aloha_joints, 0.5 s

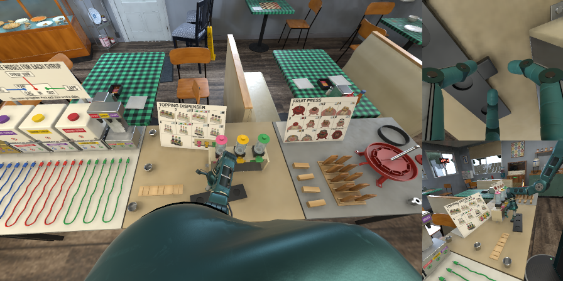R joints 39 15 68 22 -111 34, 375 -190 54, 10 -7 -99, 30 -95 10, 51, tips 0 -34 152, 29 17 152, -29 17 152. Torso joints 839. Base. Head -25 55. Camera 95 -31 923, 52 -24 -82, -42 -91 0
[0.688, 0.268, 1.195, 0.389, -1.933, 0.593, 0.35, 0.000, -0.034, 0.152, 0.029, 0.017, 0.152, -0.029, 0.017, 0.152, 0.839, 0.000, 0.000, 0.000, -0.438, 0.959]

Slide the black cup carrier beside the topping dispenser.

[0.685, 0.293, 1.131, 0.384, -1.915, 0.593, 0.34, 0.000, -0.034, 0.152, 0.029, 0.016, 0.152, -0.029, 0.017, 0.152, 0.839, 0.000, 0.000, 0.000, -0.438, 0.959]
